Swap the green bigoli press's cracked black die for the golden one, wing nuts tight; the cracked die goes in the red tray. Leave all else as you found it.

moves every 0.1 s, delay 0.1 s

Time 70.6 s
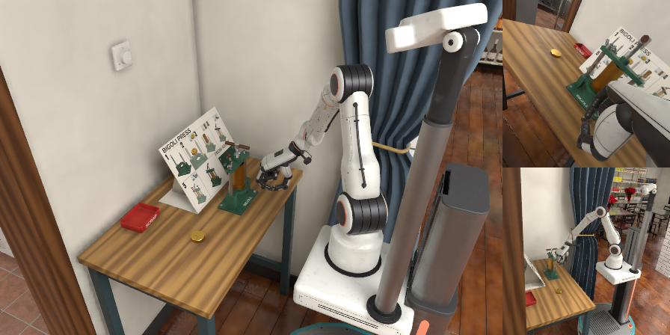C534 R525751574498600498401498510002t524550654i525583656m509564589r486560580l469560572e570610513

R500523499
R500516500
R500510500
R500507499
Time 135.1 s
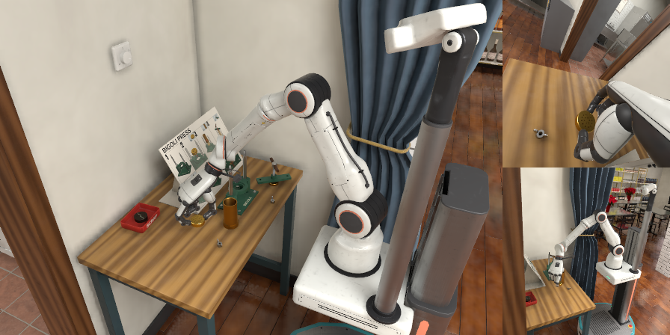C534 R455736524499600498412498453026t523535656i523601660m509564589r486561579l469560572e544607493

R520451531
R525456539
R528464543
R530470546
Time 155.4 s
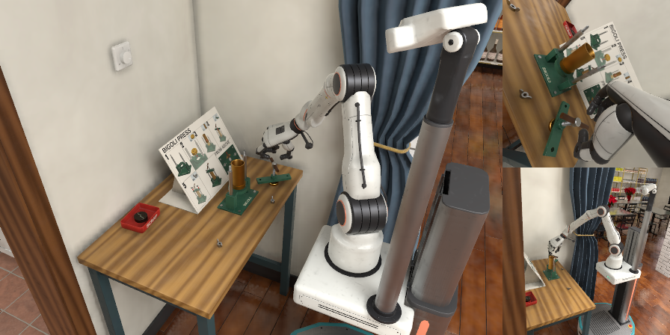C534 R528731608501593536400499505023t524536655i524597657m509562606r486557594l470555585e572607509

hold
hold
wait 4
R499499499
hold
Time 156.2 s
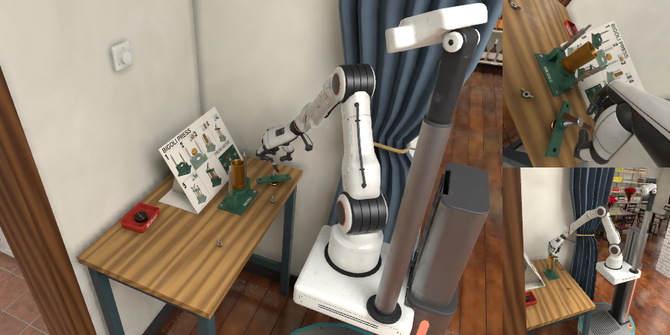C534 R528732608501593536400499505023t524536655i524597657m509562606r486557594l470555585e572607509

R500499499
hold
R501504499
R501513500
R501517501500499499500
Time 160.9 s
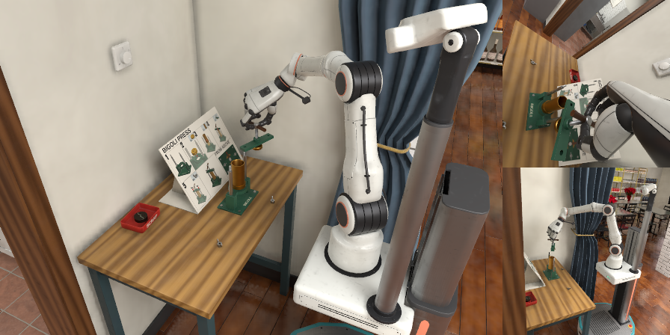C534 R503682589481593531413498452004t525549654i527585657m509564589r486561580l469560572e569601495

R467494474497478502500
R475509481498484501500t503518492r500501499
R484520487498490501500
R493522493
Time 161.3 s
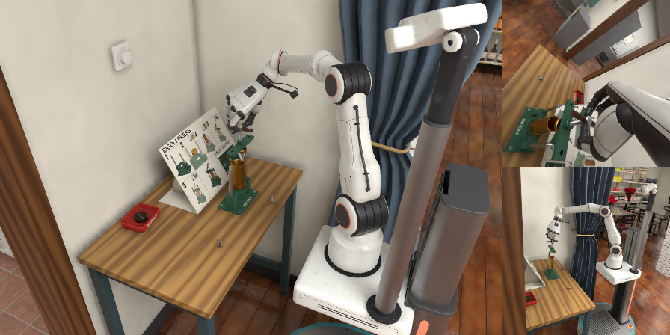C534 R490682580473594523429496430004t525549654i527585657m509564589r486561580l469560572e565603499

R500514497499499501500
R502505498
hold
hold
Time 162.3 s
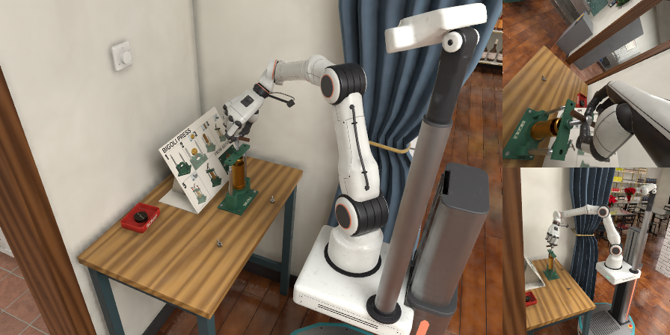C534 R488689578471594520431495427004t525549654i527585657m509564589r486561579l469560572e563604501

R501500500
R501502500499498500500
R501502499
R501503498500500500500
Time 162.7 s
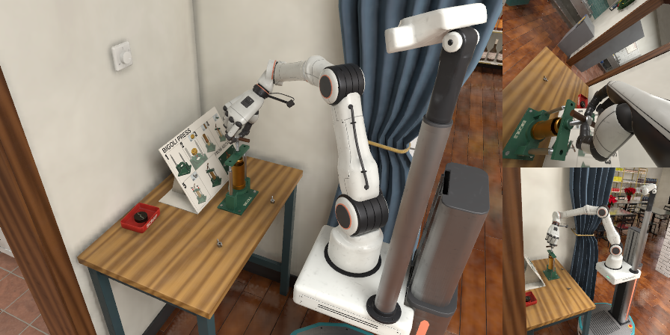C534 R488691579470594519434494425004t525549654i527585657m509564589r486561579l469560572e562605503

R501502498
R501502498
R502503499
hold
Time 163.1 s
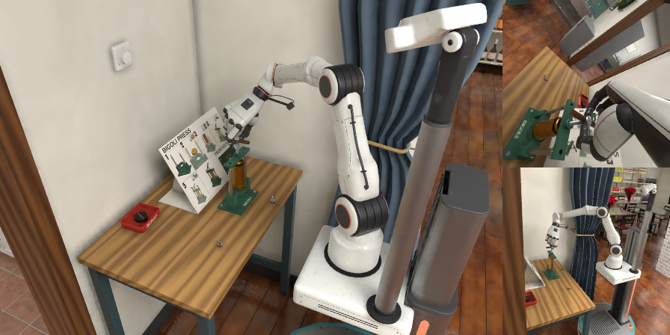C534 R488693579471594519433494426004t525549654i527585657m509564589r486561579l469560572e562605503

hold
hold
R501500498
R501504498
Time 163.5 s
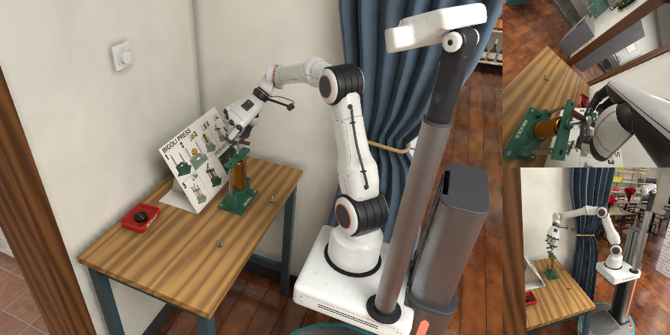C534 R488694579471594519433494426004t525549654i527585657m509564589r486561579l469560572e562605503

R501506498
R501505499
R501503499
R501502499t504518492
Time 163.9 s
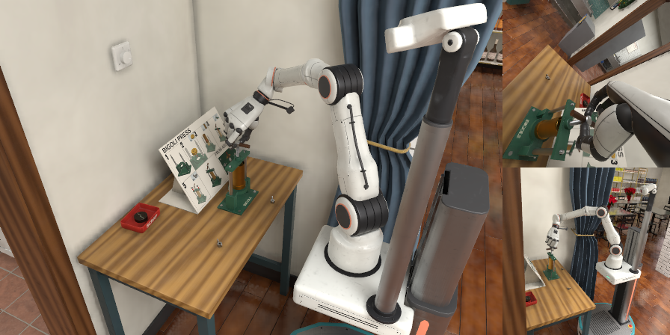C534 R488697579471594519433494426004t525549654i527585657m509564589r486561579l469560572e562606504

R501501498
R501500498
hold
R501499499
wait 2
R501500499t502509496i501490495
R502499499t500500501i500499500
R502498499t500499500i500501500
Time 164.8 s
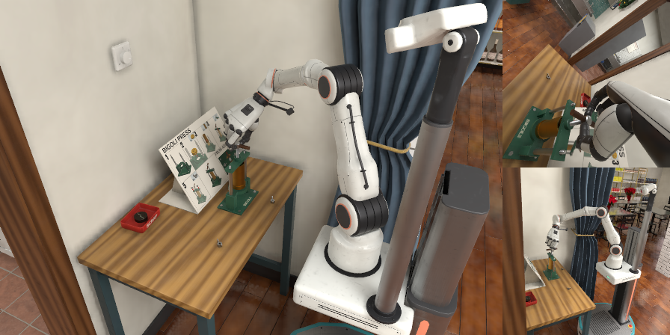C534 R488698579471594519433494426004t526549654i527585657m509564589r486561579l469560572e562606504

R501498499t500498500i500501500
R501497499t500498499i500501499
R501493499t500498499i500502499
R501481499t499492500i498508499m500499506r500498505l501498505
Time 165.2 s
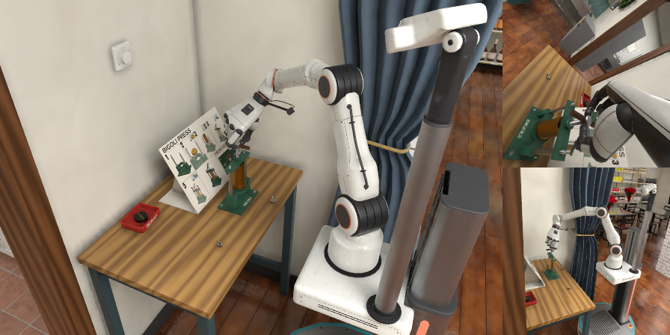C534 R488697578471594519433494426009t526546654i527588657m509564589r486561579l469560572e562606504

R500472496500501500500t499498500i498503499m500499508r500498506
R496477480499504499500t499496501i498503500m500499508r500499504l500499503
R491492464498507498500m500500508r500496505l501497505
R488511453497508497500m500499508r500497505
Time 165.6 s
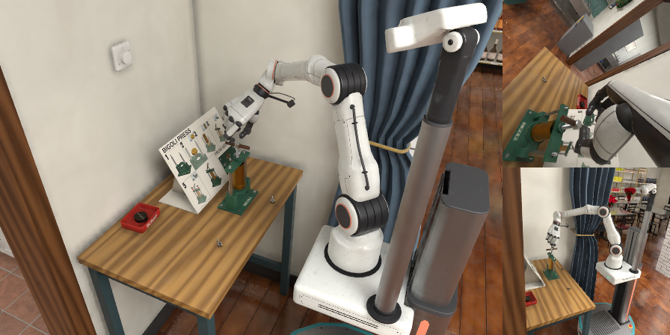C534 R488689575471594519431494427015t525542654i525593656m509563596r486559585l469558576e564603499

R489525452497509496500r500498505l501498504
R489533451497510496500m500500503r500500503l501500503
R489533451497510497500m500500502r500500503
R489534450496509498500l501500502
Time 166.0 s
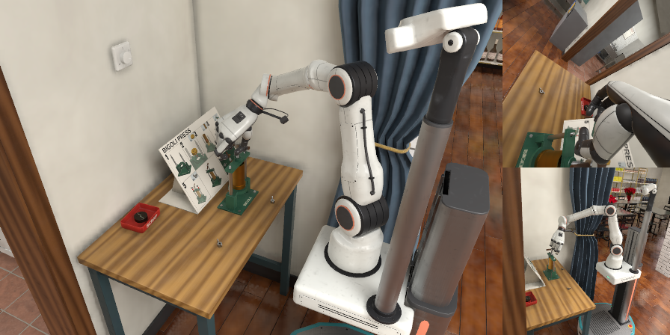C534 R482700553481596519420496440017t524540655i525594657m509562604r486556591l470555582e566597483

R490533451496509498500r500501502l500500502
R490534450497509497500r500501502l500501502
R489533452497509497500
R490538453497509498500
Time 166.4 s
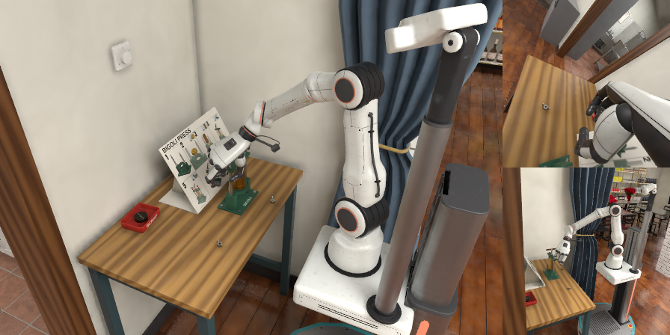C534 R477715532488598516412497452017t524540655i525594657m509562606r486557594l470555585e567596477

R491541459498508499500
R494546466498506499500
R496546476498504499500
R498545485499503500500
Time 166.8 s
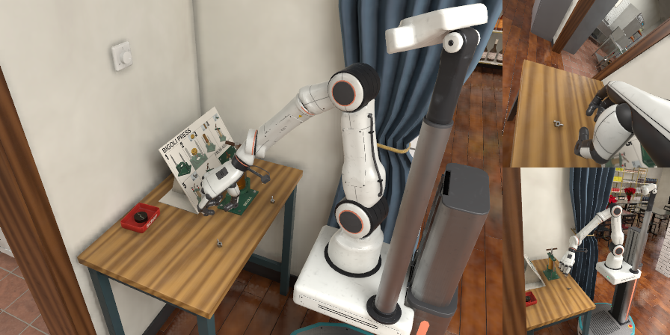C534 R473734515494599513407499462017t524540655i525594657m509562606r486557594l470556585e560598479

R499539492500502501500
R501532496
R502524499
R501513500
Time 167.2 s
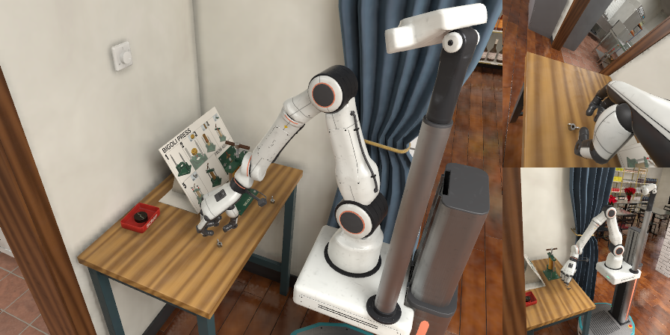C534 R473750512495599513407500464017t524540655i525594657m509562606r486557594l470556585e550602485

R501504500
hold
hold
hold
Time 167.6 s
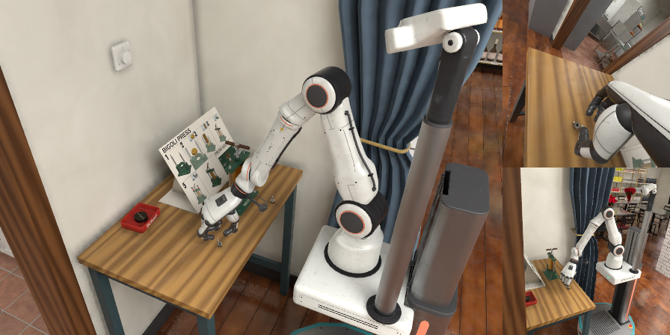C534 R473752512494599513407499464017t524540655i525594657m509562606r486557594l470556585e550602486

hold
R500500501
hold
hold
hold
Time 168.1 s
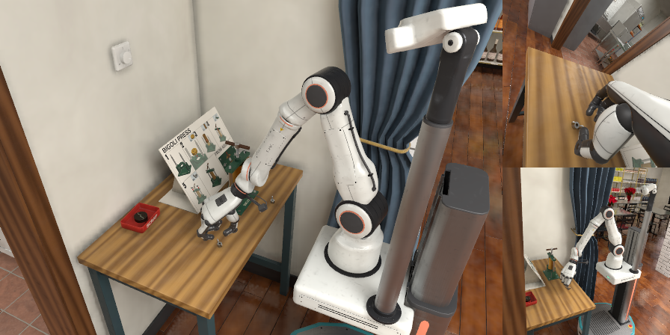C534 R472752512494599513407499464017t524540655i525594657m509562606r486557594l470556585e549602486

R501511500500491500500
R502523500500483500500
R502527500499485500500
R501520500499492500500t500503500i500497500
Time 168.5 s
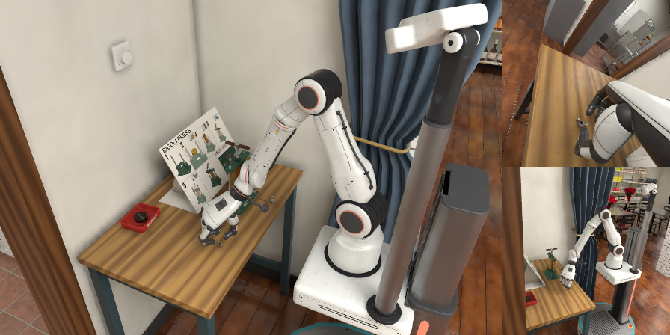C534 R472760512492599511414499449017t524540655i525594657m509562606r486557594l470556585e543607493

R501510499t500508500i500491500
Rt500511500i501488500
Rt500509500i501490501
R502501500t500506500i500495500
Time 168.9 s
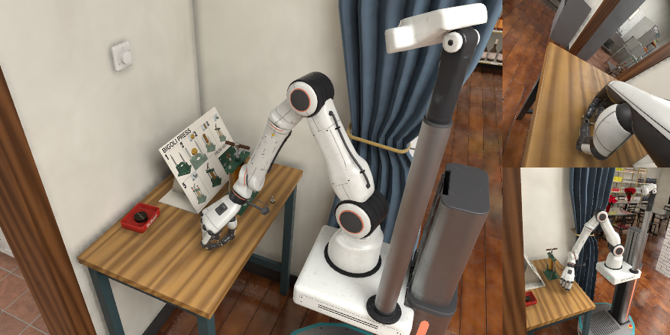C534 R472762512492599511416499446002t524549655i525584657m509561606r486557594l470556585e541609495

Rt500496499i500499499m500500499r500500499l500500499
Rt501499497i501496497m500500496r500501496l500500497
Rt501503496i501493496m500499495r500500496l501500496
Rm500500495r500500496l501501496
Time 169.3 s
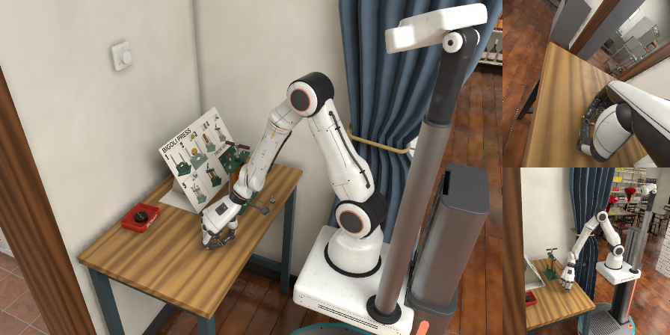C534 R473762512492599511416499446003t525547653i526582655m509561602r486558591l470556582e541609495

R501499500t501508497i501493498m500500495r500500496l501501496
R501498500t501508498m500500495r500500496l501501496
Ri501493498m500500496r500501496
R500498500i501492498m500500496r500501496l500501497
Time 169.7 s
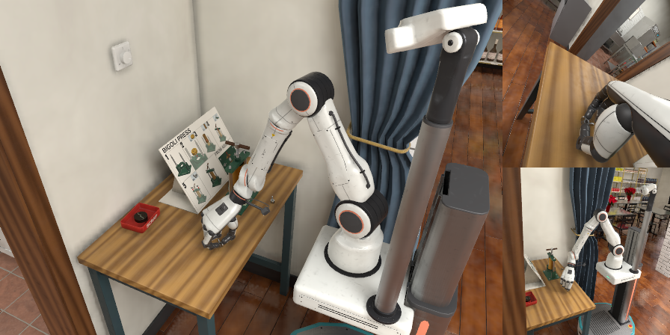C534 R473762512492599511415499447002t525548654i526581656m509561596r486558586l470557577e541609495

R500496500t501508497m500500496r500501496l500501497
R500492500m500500496r499501496l500501497
R501487500
R501483499i502492496m500502498r499502498l500501498
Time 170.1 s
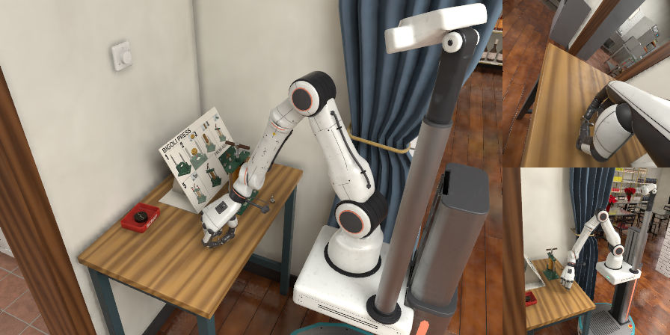C534 R472759512492599511415499447002t525548654i526581657m509561591r486559581l470558574e543607494

R501488500
hold
R501500500m500501499r500502499l500500499
hold
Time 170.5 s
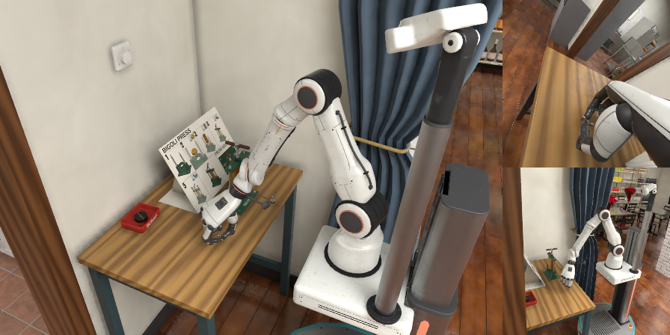C534 R473756512492599511415499447003t525548654i526581657m509564590r486560580l469559572e545606492

R501497500
R501485500
R501472502
R502460508500502500500
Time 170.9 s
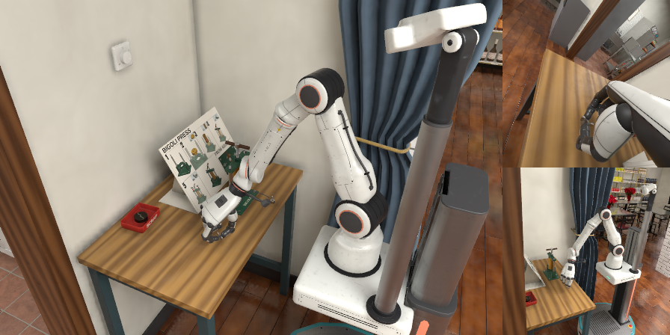C534 R473750513491599511415499447003t525548654i526581657m509564589r486561579l469559572e549603489

R503454516500504500500
R505453527500507500500
R506458535499509499500
R506459541499510499500
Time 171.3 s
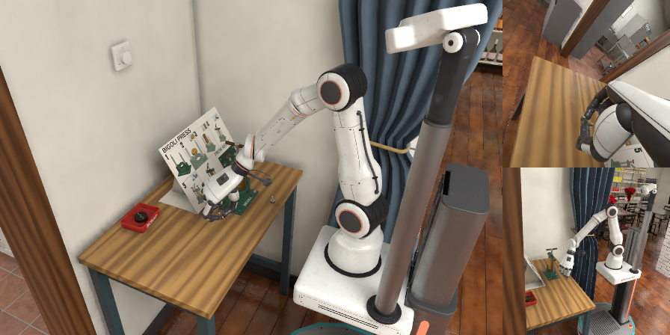C534 R474733521492599512412498453003t525548654i526581657m509564589r486562579l469559572e558599483

R507461543500511499500
R508462542500511499500
R508461543500511499500
R507463542500510499500
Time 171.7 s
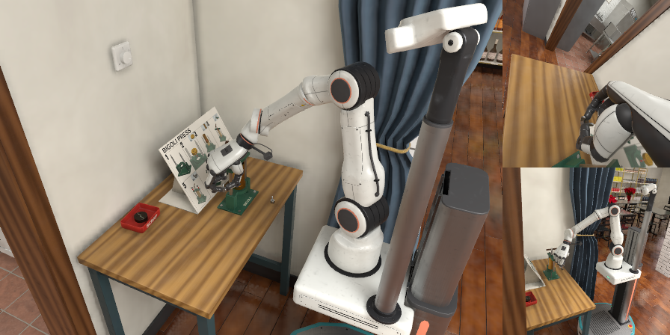C534 R478714541494599512405498470003t525548654i526581657m509564589r486562579l469559572e565597480

R507462542501510499500
R507465539501510499500
R506469536501510500500
R505484530501508500500
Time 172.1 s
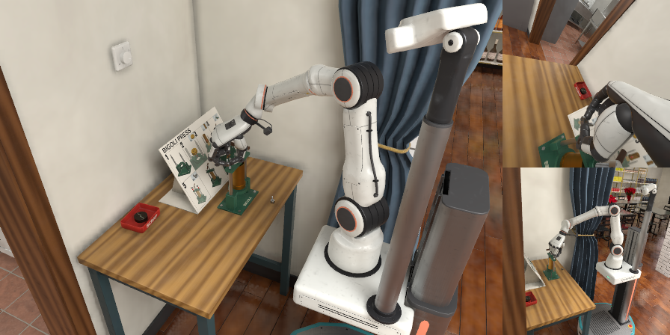C534 R481699558496599513401498484003t525548654i526581657m509564589r486562579l469559572e567597481

R504499523501506499500
R503511513
R502515505501501500500t501507498
R501511500t501508497i501492495
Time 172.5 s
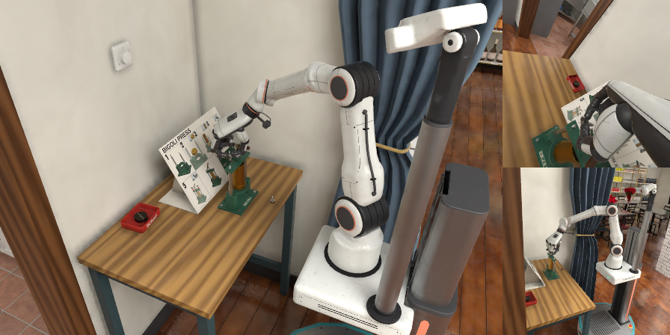C534 R482702565498599513401499490003t525548654i526581657m509564589r486562579l469559572e565598485

Rt501505498i500494497
Rt501507498
Ri501494497
R501500499
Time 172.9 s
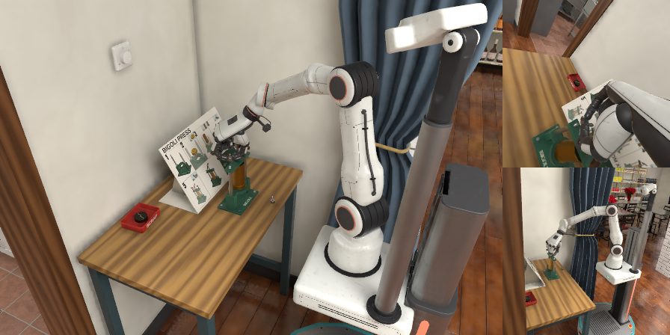C534 R482703565497599514401499490003t525548655i526581656m509564589r486562579l469559572e565598485

R501506498
R501512497
R501513497
R501508498
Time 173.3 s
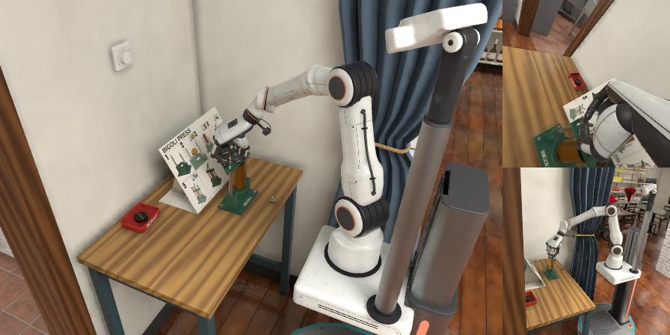C534 R482708564498599514401499490003t525548655i526581656m509564589r486562579l469559572e564598486

R501505500
R501504500
R501503499
R501503499
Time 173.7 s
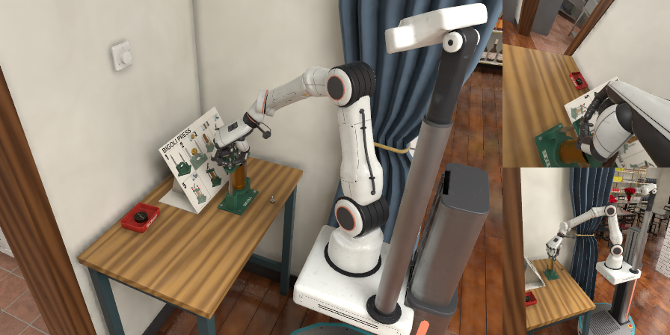C534 R482710564497599514401499490003t525548655i526581656m509564589r486562579l469559572e564599487

R501503499
R501503499i501492496
R501502499t501507497i502491496
Ri502491495
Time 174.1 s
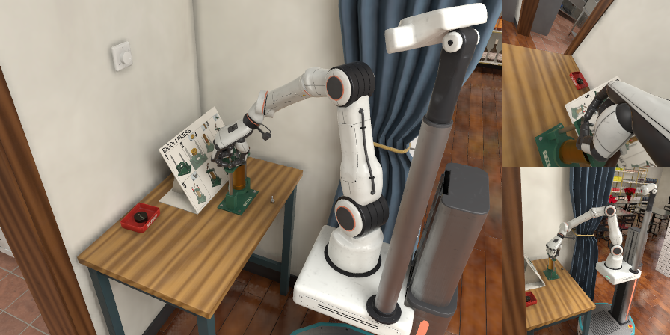C534 R482711564497599514401499490003t525548655i526581657m509564589r486562579l469559572e564599487

Rt501508497
hold
R501499499500501501500t501506498i501493497
R501499499500504501500t500502499i500498499
R502499499500507500500t500499500i500501500
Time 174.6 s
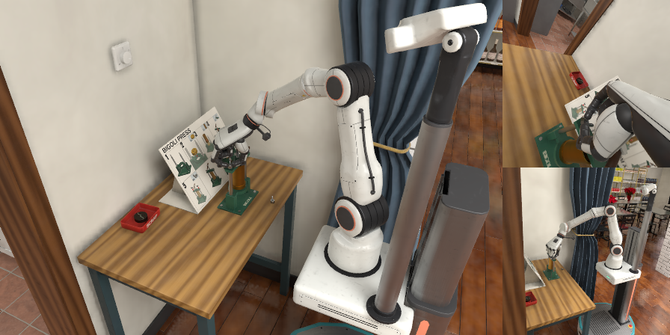C534 R482711564497599514400498491003t525548655i526581657m509564589r486562579l469559572e564599487

R501498499t500498500i500501500
Rt500498500i500501500
R500497499t500497500i500502500
R500495499500499500500t500495500i499507499m500499503r500499502l500499502
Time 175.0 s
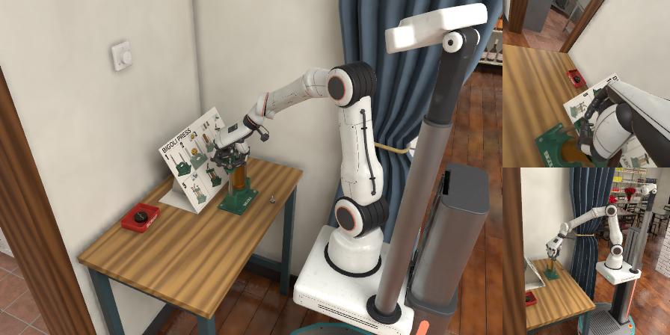C534 R482711564498599514400499496006t525546655i526583657m509564589r486562579l469559572e564598486

R499492498500497500500t500490501i499512499m500499508r500500505
R498490498500496500500t498486502i498515499m500497510r500499506l500499506
R497491498500496500500t496485511i497516509m499499510r500495507l502496506
R496493497t497486517i497516520m499500508r500497508l502498507
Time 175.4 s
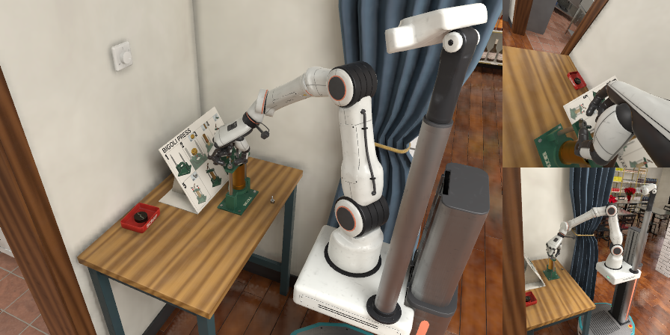C534 R482708564498599514400499493022t524536656i524595656m509562597r486561584l468558575e565598485

R494495496500498500500t501487517i498513519l501499506
R494497496t502493510m500500503r500500503
R494499496t500497504i500502503r500500502l500500503
R495499496t500500501
